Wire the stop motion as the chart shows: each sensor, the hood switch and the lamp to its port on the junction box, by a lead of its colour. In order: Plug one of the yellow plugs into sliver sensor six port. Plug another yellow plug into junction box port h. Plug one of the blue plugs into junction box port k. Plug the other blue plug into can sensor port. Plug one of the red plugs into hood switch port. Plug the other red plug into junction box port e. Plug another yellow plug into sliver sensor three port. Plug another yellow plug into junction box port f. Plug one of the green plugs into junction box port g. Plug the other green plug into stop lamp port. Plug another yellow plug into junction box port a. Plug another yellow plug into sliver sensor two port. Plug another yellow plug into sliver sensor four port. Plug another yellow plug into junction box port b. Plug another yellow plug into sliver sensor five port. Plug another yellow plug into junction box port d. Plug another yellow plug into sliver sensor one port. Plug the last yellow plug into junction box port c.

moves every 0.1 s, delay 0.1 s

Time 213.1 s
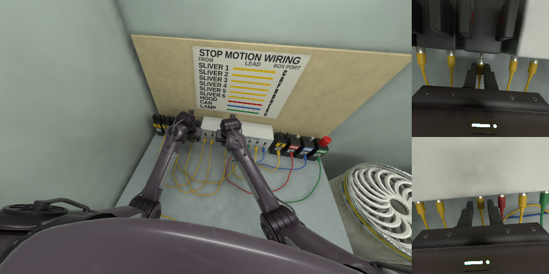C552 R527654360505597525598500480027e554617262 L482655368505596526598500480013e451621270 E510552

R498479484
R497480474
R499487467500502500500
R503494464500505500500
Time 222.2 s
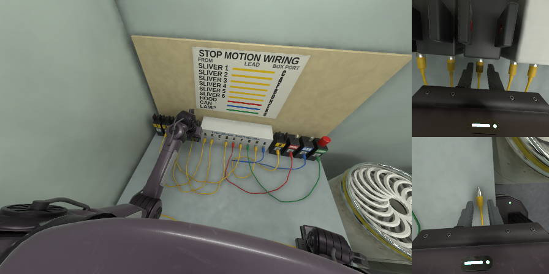C551 R590662249525597495479501402027e560591165 L482655370505597526598500480027e451621273 E510552

L499496499501500500500
L499489497503500499500
L498482493505499499500
L496476490506498499500
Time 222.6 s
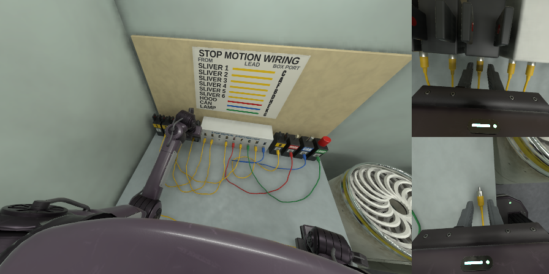C551 R590662249525597495479501402027e561591165 L482653370506596528598500480027e450621271 E510552

L493477486506496499500
L490481481504494500500
L488484478502492500500
L487484477501491500500
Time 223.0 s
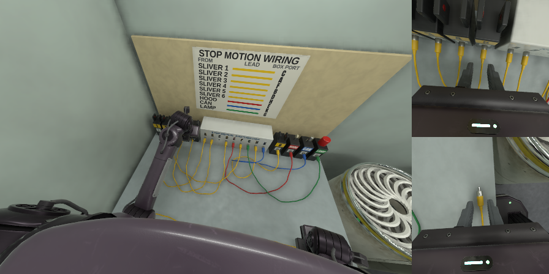C551 R590662249525597495479501402027e561591165 L479643363504593536599501487027e446623265 E510552

L487484477502491500500
L488485477502491500500
L490487480501492500500
L493490486501494500500
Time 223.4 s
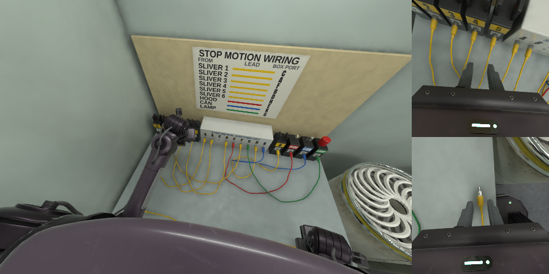C551 R590662249525597495479501402027e561591165 L474637354499592539600501500027e439624259 E510552

L496494492500496500500
L498498496
L499500498500500500500
hold
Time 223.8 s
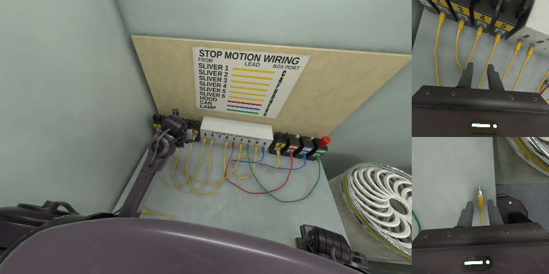C551 R590662249525597495479501402027e561591165 L472634350497592539600501506027e435624257 E510552

L499499499
hold
hold
L499499500
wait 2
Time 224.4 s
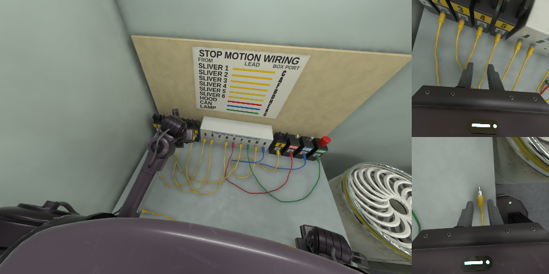C551 R590662249525597495479501402027e561591165 L472634350497592539600501506027e435624257 E510552

hold
L499500498
L497503496500498499500
L493507492499494498500
L490512486498490497500e496502485
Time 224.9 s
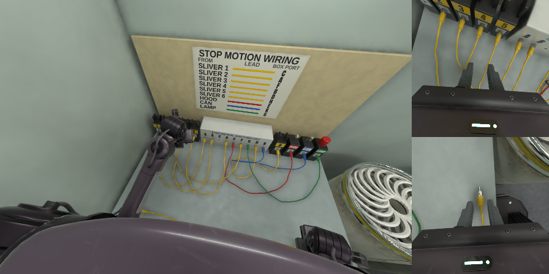C551 R590662249525597495479501402027e561591165 L471635349497592539600500507027e435624256 E510552

L486517480497487497500e496502478
L482521474497484496500e494500471
L479523469497481496500e492497466
L476525463496478496500e491495462
